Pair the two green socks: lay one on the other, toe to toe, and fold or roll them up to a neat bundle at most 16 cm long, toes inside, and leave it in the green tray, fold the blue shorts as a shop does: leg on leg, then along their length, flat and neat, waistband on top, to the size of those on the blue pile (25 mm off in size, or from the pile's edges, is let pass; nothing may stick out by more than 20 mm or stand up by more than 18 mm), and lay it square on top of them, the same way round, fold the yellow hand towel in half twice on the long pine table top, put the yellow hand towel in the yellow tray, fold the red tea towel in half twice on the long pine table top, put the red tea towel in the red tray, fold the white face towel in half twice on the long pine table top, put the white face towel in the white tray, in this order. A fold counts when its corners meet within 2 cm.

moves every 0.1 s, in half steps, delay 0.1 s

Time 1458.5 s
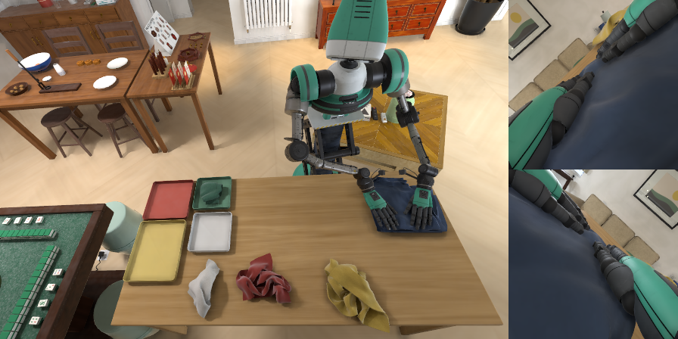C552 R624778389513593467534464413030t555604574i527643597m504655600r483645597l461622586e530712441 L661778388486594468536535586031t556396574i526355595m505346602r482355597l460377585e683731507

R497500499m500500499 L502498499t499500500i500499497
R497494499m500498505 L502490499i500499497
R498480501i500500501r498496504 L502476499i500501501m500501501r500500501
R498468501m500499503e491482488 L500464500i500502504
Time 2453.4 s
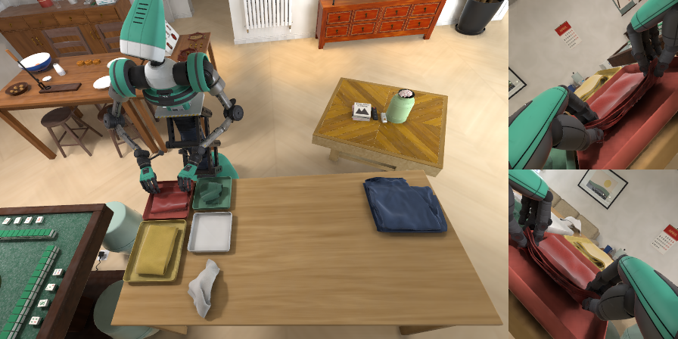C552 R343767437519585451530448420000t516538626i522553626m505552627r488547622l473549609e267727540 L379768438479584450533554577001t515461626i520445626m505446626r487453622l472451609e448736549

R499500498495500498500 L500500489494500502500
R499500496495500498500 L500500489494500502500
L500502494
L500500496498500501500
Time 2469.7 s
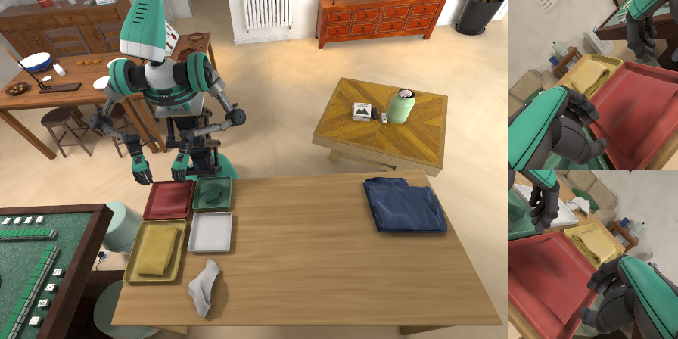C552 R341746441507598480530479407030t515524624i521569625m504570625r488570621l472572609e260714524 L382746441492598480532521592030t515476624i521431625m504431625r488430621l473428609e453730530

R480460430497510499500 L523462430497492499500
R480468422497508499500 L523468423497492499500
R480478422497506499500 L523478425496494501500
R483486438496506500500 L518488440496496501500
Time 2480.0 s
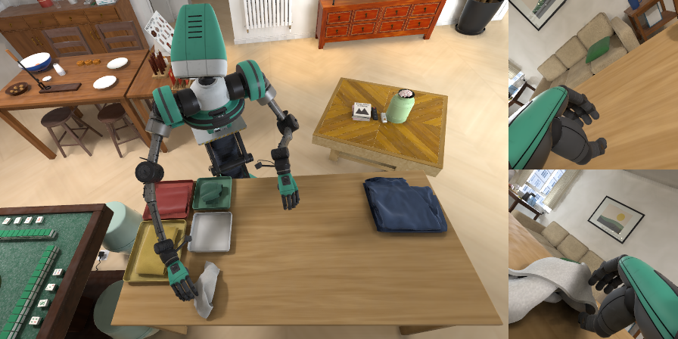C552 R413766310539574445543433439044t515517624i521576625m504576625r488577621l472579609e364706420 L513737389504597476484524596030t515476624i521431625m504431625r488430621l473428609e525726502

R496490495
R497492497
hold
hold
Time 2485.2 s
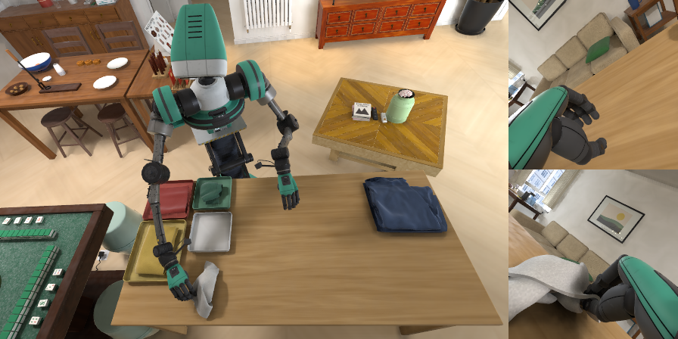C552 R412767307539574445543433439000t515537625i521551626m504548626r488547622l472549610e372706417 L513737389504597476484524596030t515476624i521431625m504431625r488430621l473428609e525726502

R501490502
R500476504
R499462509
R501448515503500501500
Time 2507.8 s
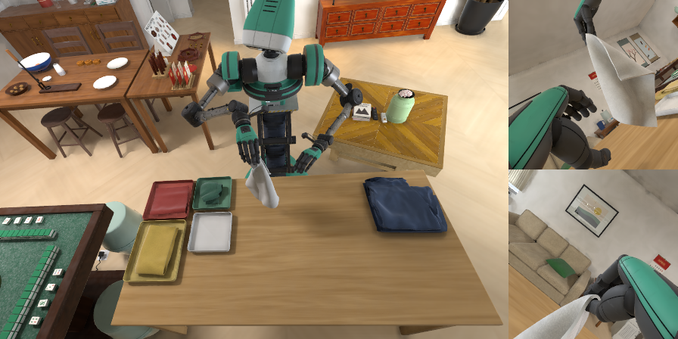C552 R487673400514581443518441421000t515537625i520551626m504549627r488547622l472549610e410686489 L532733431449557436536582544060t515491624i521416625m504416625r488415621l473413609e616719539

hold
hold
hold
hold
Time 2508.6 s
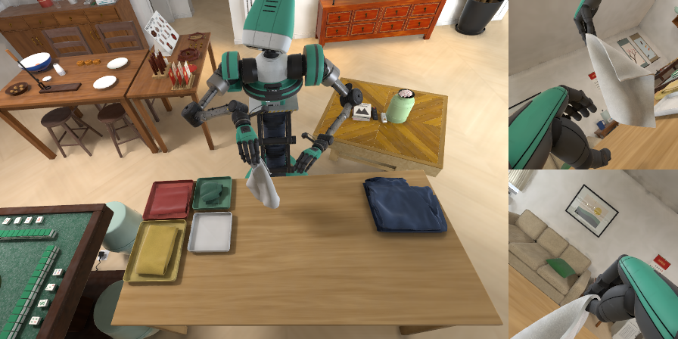C552 R487673400514581443518441421000t515537625i520551626m504549627r488547622l472549610e410686489 L532733431449557436536582544060t515491624i521416625m504416625r488415621l473413609e616719539

hold
hold
hold
hold
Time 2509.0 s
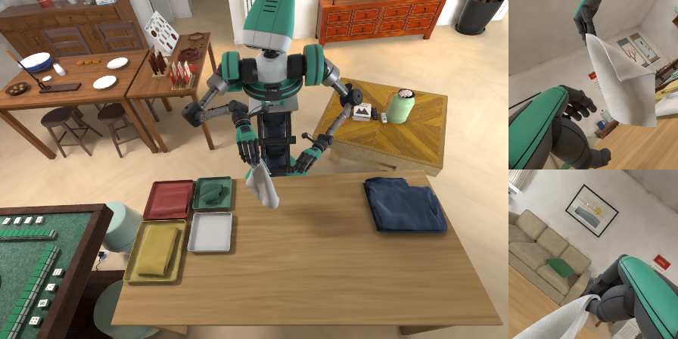C552 R487673400514581443518441421000t515537625i520551626m504549627r488547622l472549610e410686489 L532733431449557436536582544060t515491624i521416625m504416625r488415621l473413609e616719539

hold
hold
hold
L498496501504502500500t500497500i500501500m500501500r500501500l500502500
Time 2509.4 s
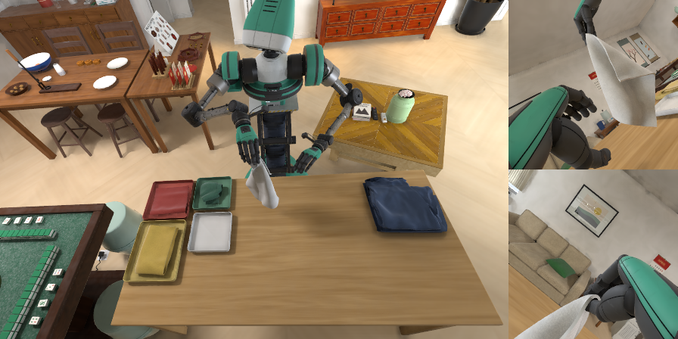C552 R487673400514581443518441421000t515537625i520551626m504549627r488547622l472549610e410686489 L532733431449557436536582544060t515491624i521416625m504416625r488415621l473413609e616719539

L497494499507502502500t500493500i500505500m500505500r500505500l500506500
L493490494513504501500
L489486489518506502500i500505500m500505500r500505500l500504500
L489482487525508504500t500497500i500501500m500501500r500503500l500502500
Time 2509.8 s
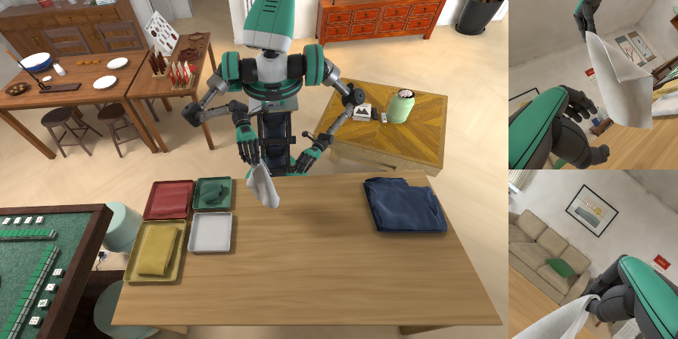C552 R487673401514581443518441421000t515537625i520551626m504549627r488547622l472549610e410686489 L531731430447561441536579549050t515485624i521420625m504420625r488420622l473419609e617717536

L486480486530510506500t500491500i500504500m500502500
L486478484532508505500t500499500i500502500m500501500
L487478483532506505500t500493499i500506499m500503500
L486478486530506506500t500504500i500499500m500501500
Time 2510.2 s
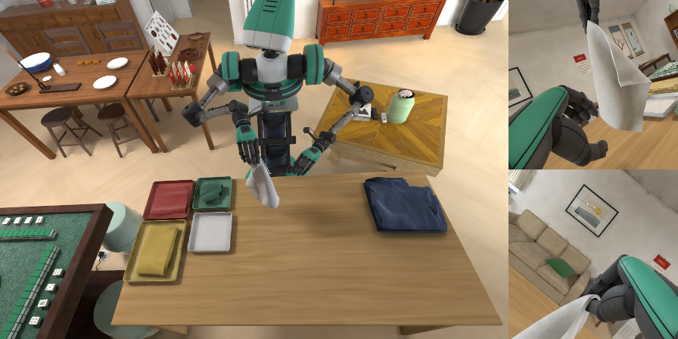C552 R487673400514581443518441421000t515537625i520551626m504549627r488547622l472549610e410686489 L528728428441570459537568563042t515480624i521424625m504422625r488422622l473420609e623707525

L488478485530506506500
L488482485531504508500
L486480484531502508500i500499500
L486482484530502506500
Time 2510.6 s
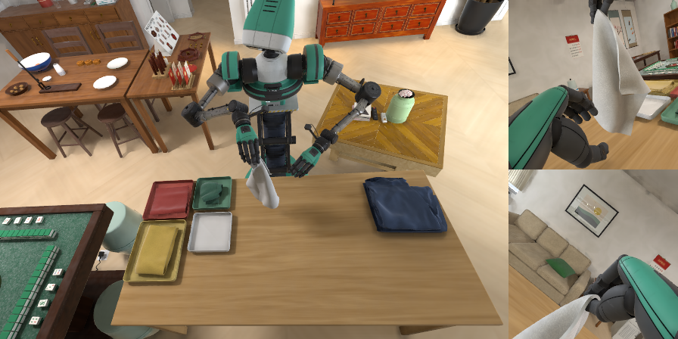C552 R487673400514581443518441421000t515537625i520551626m504549627r488547622l472549610e410686489 L525724425436574477536554576045t515483624i521423625m504423625r488422622l473420609e625695514

L486482486528502507500
L484484487529500508500
L484486487529500508500
L484484487528498511500
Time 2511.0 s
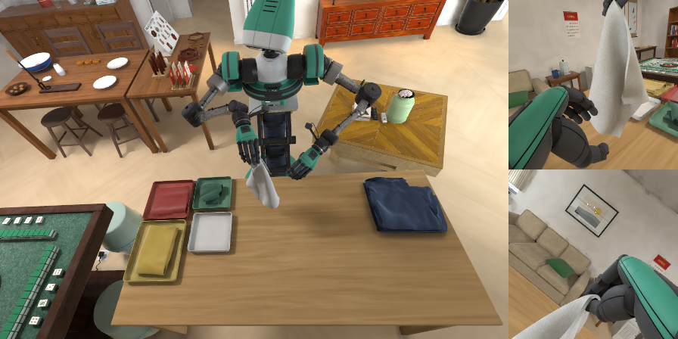C552 R487673400514581443518441421000t515537625i520551626m504549627r488547622l472549610e410686489 L521721423432573494534538586045t515483624i521423625m504423625r488422622l473420609e622692507

L486484486528496511500
L486486486528494511500
L487488488526494514500
L487488488527492515500
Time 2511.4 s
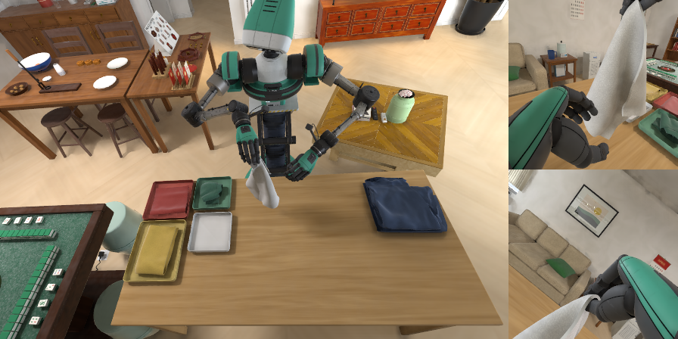C552 R487673400514581443518441421000t515537625i520551626m504549627r488547622l472549610e410686489 L518718420426567507529522593045t515483624i521423625m504423625r488422622l473420609e618692502

L487488488527490515500e490496485
L487488488525488516500e491494486
L488490490525488516500
L488490490525488516500
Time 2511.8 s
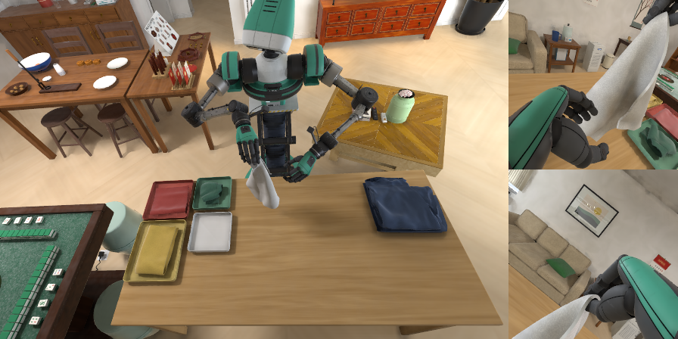C552 R487673400514581443518441421000t515537625i520551626m504549627r488547622l472549610e410686489 L515715418418556513520506598045t515483624i521423625m504423625r488422622l473420609e616692499

L488492490525486516500
L488492492521486516500
L492494495518488513500
L494496496512492508500
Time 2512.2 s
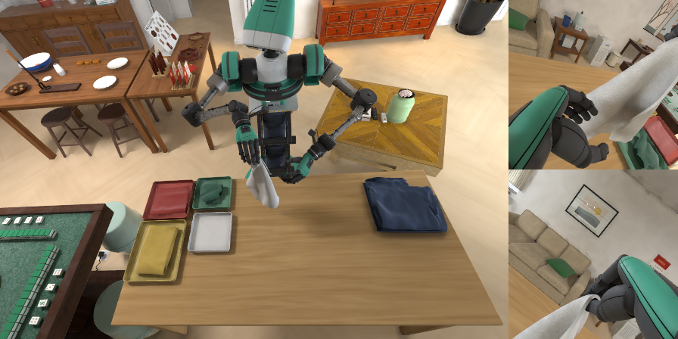C552 R487674400514581443518441421000t515537625i520551626m504549627r488547622l472549610e410686489 L512713416411544514511491599045t515483624i521423625m504423625r488422622l473420609e614692497

L496498500508496504500
hold
hold
L500498500
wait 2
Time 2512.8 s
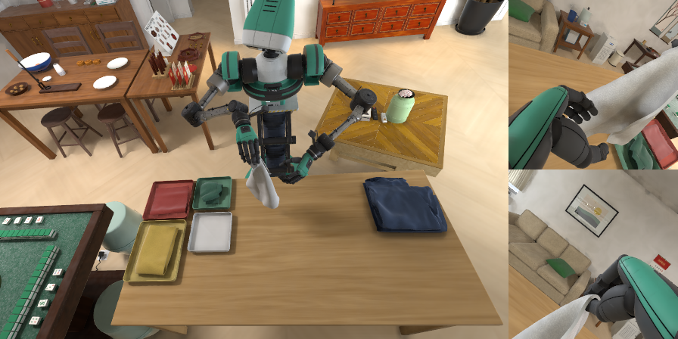C552 R487673400514581443518441421000t515537625i520551626m504549627r488547622l472549610e410686489 L511712416410541513509486599045t515483624i521423625m504423625r488422622l473420609e614692496

hold
L500500500501498502500
hold
L500500500500500500500
hold
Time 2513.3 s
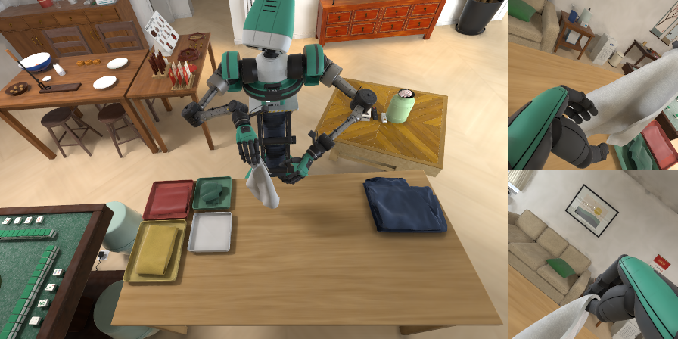C552 R487673400514581443518441421000t515537625i520551626m504549627r488547622l472549610e410686489 L511712415409540513508486599045t515483624i521423625m504423625r488422622l473420609e614692497

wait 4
L497500503
L495502504498502501500
L489502504498504501500
L485504506496504501500
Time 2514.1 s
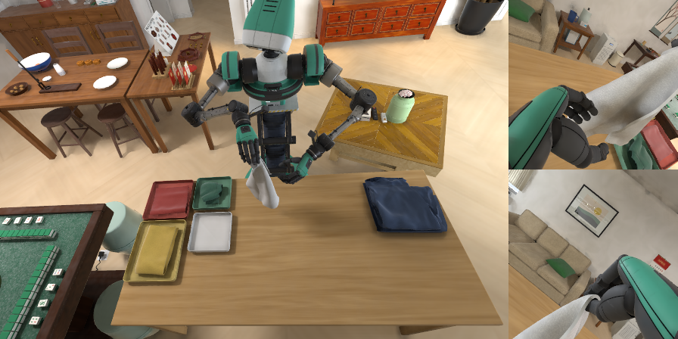C552 R487673400514581443518441421000t515537625i520551626m504549627r488547622l472549610e410686489 L511712416409540513509487599045t515483624i521423625m504423625r488422622l473420609e614693496

L479508508496506500500
L476510509496506500500
L475508507
L474508505
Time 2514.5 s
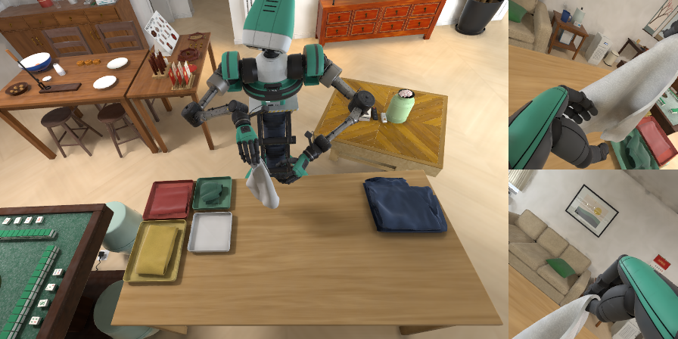C552 R487673400514581443518441421000t515537625i520551626m504549627r488547622l472549610e410686489 L506714417410540516513489599045t515483624i521423625m504423625r488422622l473420609e611694495

L474508505
L474510505
L474512505e489500487
L474510503e487500488
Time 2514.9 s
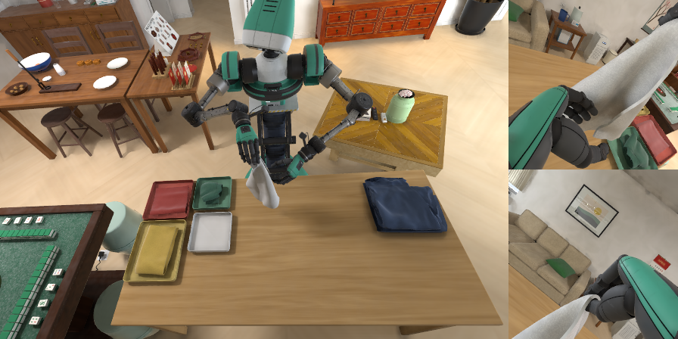C552 R487673400514581443518441421000t515537625i520551626m504549627r488547622l472549610e410686489 L501716418410540516513490599045t515483624i521423625m504423625r488422622l473420609e609696494

L477510502e486502490
L481506501
L487506500
L492504501
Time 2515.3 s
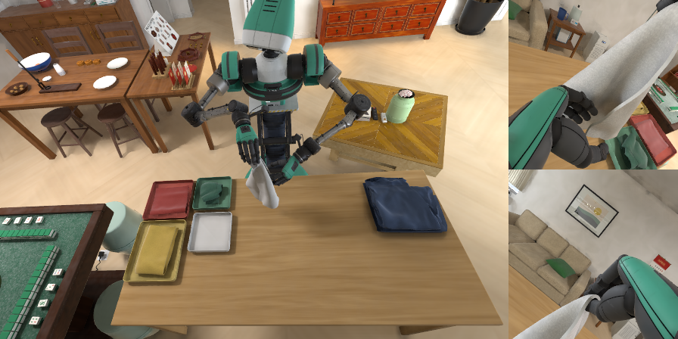C552 R487673400514581443518441421000t515537625i520551626m504549627r488547622l472549610e410686489 L496718419410540516513490599045t515483624i521423625m504423625r488422622l473420609e606696492

hold
hold
hold
hold
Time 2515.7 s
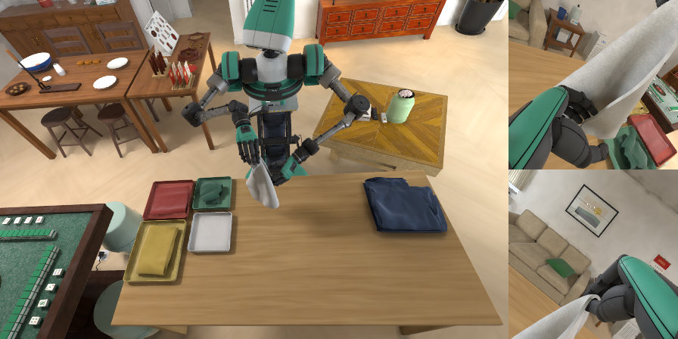C552 R487674400514581443518441421000t515537625i520551626m504549627r488547622l472549610e410686489 L495719419410540516513490599045t515483624i521423625m504423625r488422622l473420609e605696491

hold
hold
Lt500496500i500504500m500504500r500504500l500505500
Lt500495500i500505500r500505500l500506500
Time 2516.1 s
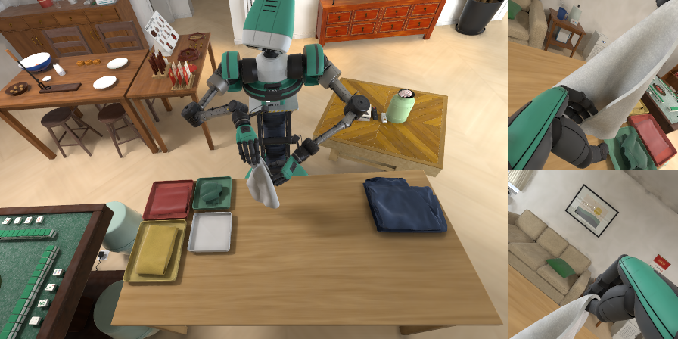C552 R487673400514581443518441421000t515537625i520551626m504549627r488547622l472549610e410686489 L495719419410540516513490599045t515483624i521423625m504423625r488422622l473420609e606696491

Lm500505500r500505500
Lt500496500i500505500m500504500r500505500l500505500
Lt500497500i500505500m500504500r500505500l500505500
Lt500497500m500504500r500505500l500505500
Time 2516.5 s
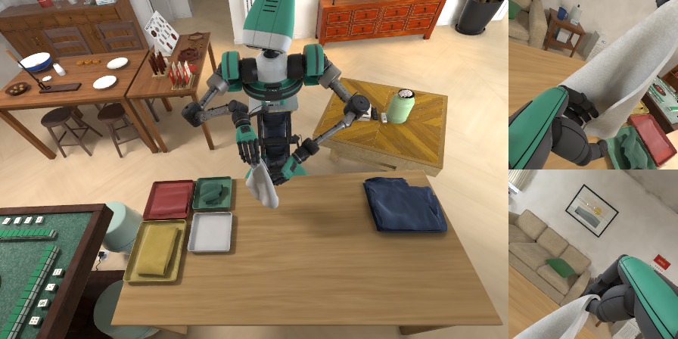C552 R487673400514581443518441421000t515537625i520551626m504549627r488547622l472549610e410686489 L495719419410540516513490599035t515478624i521428625m504428625r488427622l472426609e606696491

Lt500497500i500505500m500504500r500505500l500505500
Lt500496500i500505500m500504500r500505500l500505500
Lt500496500m500504500r500505500l500505500
Lt500496500i500505500m500504500r500505500l500505500
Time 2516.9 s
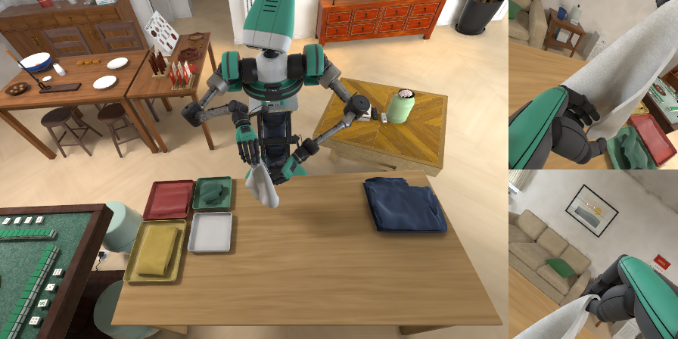C552 R487673400514581443518441421000t515537625i520551626m504549627r488547622l472549610e410686489 L495719419410540516513490599026t515475624i521434625m504433625r488434622l472433609e606696491

Lt500496500i500505500m500504500r500505500l500505500
Lt500496500i500505500m500504500r500505500l500505500
Lt500496500i500505500m500504500r500505500l500505500
Lt499496500i500505500m500505500r500505500l500505500
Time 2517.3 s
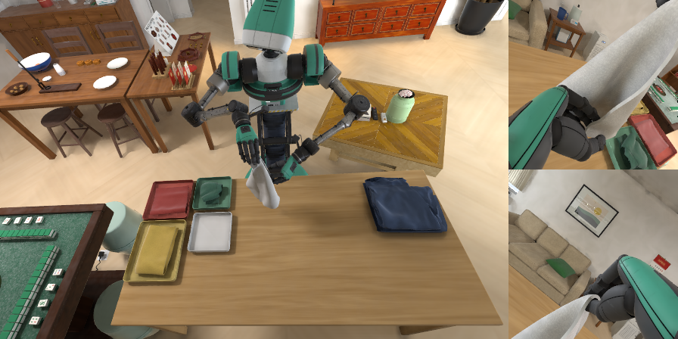C552 R487673400514581443518441421000t515537625i520551626m504549627r488547622l472549610e410686489 L495719419410540516513490599016t516470624i521440625m504438625r488440622l472439609e606696491

Lt499496500i500505500m500505500r500505500l500505500
Lt500496500i500505500m500505500r500505500l500505500
Lt500495500i500505500m500505500r500505500
Lt500495500i500506499m500505500r500505500l501505500
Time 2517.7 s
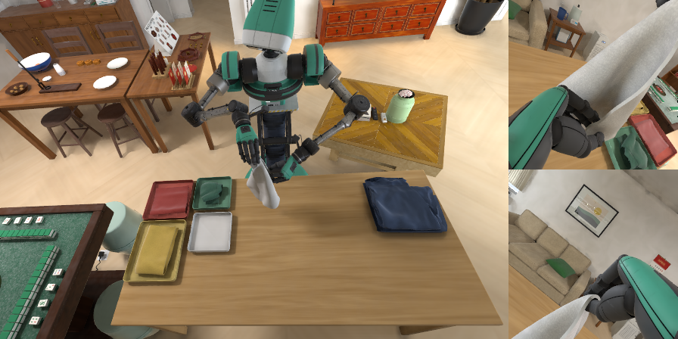C552 R487673400514581443518441421000t515537625i520551626m504549627r488547622l472549610e410686489 L495719419410540516513490599006t515466624i521446626m504444625r488446622l472445609e606696491

Lt500495500i500506499m500505500r500505500l501505500
Lt500493499i500506498m500505500r500504500
Lt500494499m500505500l500502500
Lt501490497i499506498m500502499
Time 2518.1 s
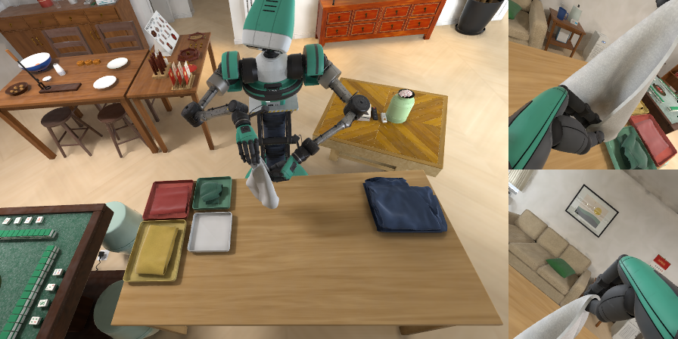C552 R487673400514581443518441421000t515537625i520551626m504549627r488547622l472549610e410686489 L495719419410540516513490599001t515465625i522448626m504449626r488452622l473451609e606696491

Lt502482494i498510496m501504497
Lt503475490i498514494m501506496
Li498515494
hold
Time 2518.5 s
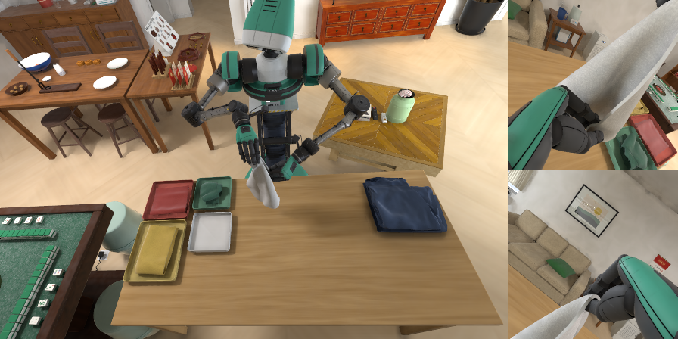C552 R487673400514581443518441421000t515537625i520551626m504549627r488547622l472549610e410686489 L495719419410540516513490599000t514463625i521448626m504450626r488453622l472451609e606696491

hold
hold
hold
hold
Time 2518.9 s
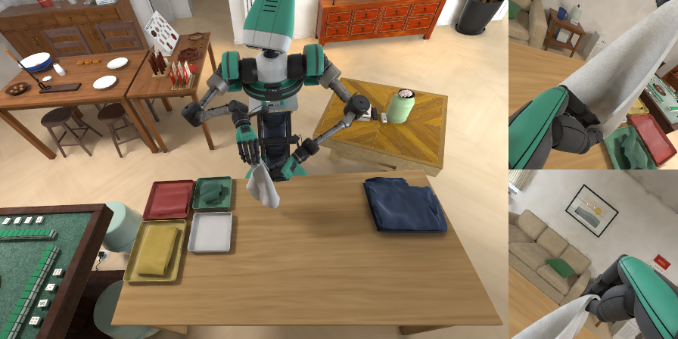C552 R487674400514581443518441421000t515537625i520551626m504549627r488547622l472549610e410686489 L495719419410540516513490599000t513463625i518447626m504450625r488453622l472451609e606696491

hold
hold
hold
hold
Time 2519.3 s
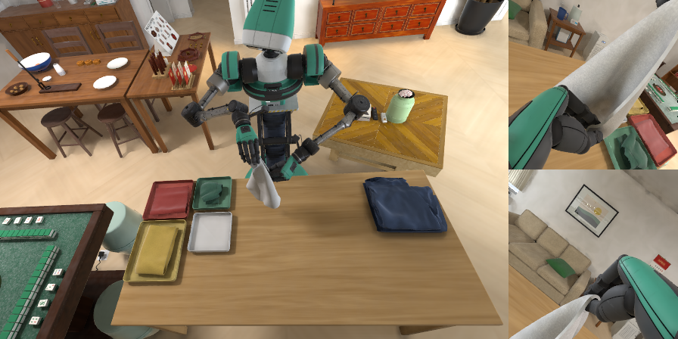C552 R487674400514581443518441421000t515537625i520551626m504549627r488547622l472549610e410686489 L495719419410540516513490599000t513463625i518447626m504450625r488453622l472451609e606696491

hold
hold
hold
hold
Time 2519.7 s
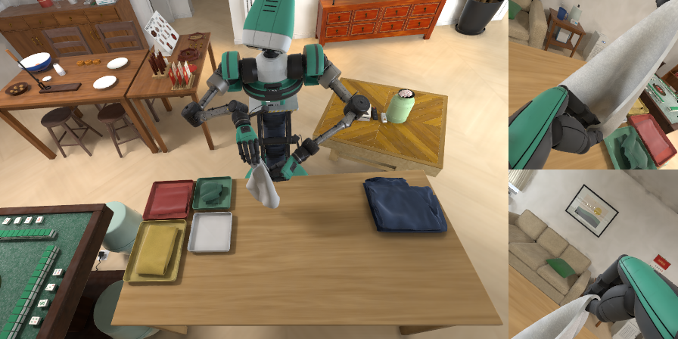C552 R487674400514581443518441421000t515537625i520551626m504549627r488547622l472549610e410686489 L495719419410540516513490599000t513463625i518447626m504450625r488453622l472451609e606696491

hold
hold
hold
hold
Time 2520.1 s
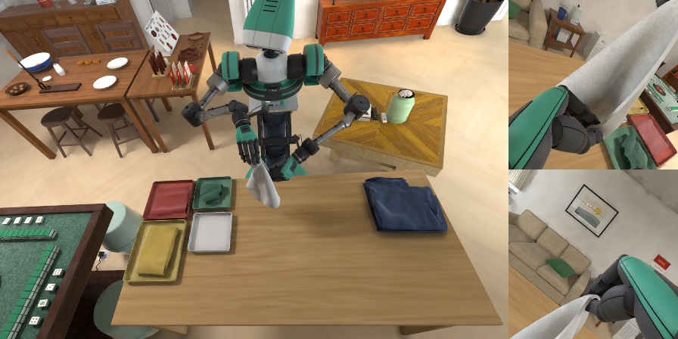C552 R487674400514581443518441421000t515537625i520551626m504549627r488547622l472549610e410686489 L495719419410540516513490599000t513463625i518447626m504450625r488453622l472451609e606696491

hold
hold
L504498500499502498500
R499500503 L511496500496502495500
R498502507503500501500 L519490499492500490500
